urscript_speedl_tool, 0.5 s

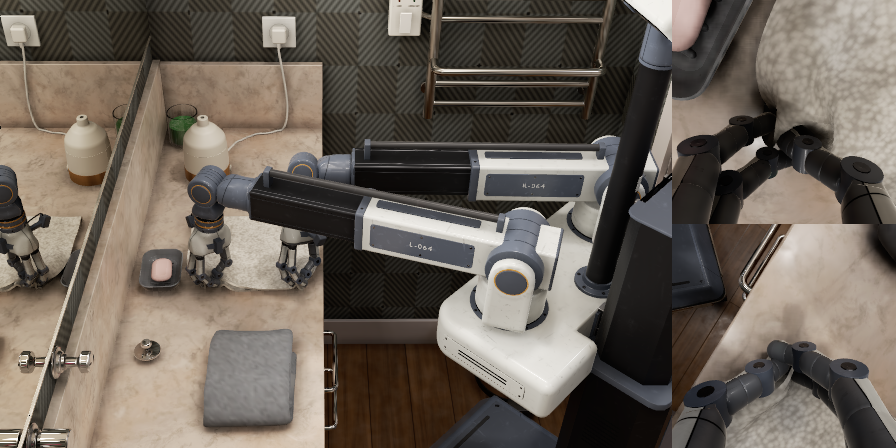R -60 1279 1381, -3 94 -34, -79 -23 -56, 0, tips 0 -4 143, 12 -4 143, -12 11 147. L -251 1288 1386, -5 100 -5, 81 7 58, 0, tips 0 3 143, 12 -13 147, -12 8 141. Camera 1308, 1 63 78, 100 -1 0

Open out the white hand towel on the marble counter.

speedl(in_tool([-0.017, -0.004, -0.144, 0.00, 0.00, 0.00]), a=5) # right
rq_move(255) # right
set_thumb([0.000, 0.000, 0.000]) # right
set_index([0.000, 0.000, 0.000]) # right
set_middle([0.000, 0.000, 0.000]) # right
speedl(in_tool([0.046, 0.013, -0.152, 0.00, 0.00, 0.00]), a=5) # left
rq_move(255) # left
set_thumb([0.000, 0.000, 0.000]) # left
set_index([0.000, 0.000, 0.000]) # left
set_middle([0.000, 0.000, 0.000]) # left
